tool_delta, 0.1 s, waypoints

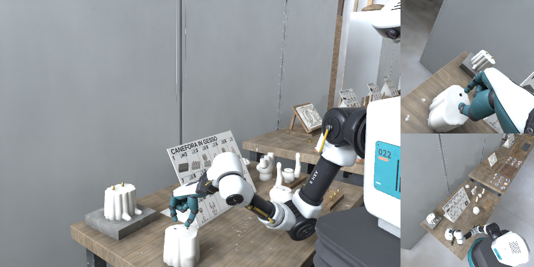R -48 457 864, -14 99 8, -86 -16 48, 13, tips 15 27 124, 16 67 125, 7 44 74, -10 40 66, -21 39 60. Base. Camera 585, 0 22 97, 100 -1 0

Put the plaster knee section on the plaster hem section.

R500499505500500500501t500500500i500499500m499499499r500500500l500500500 B500500500
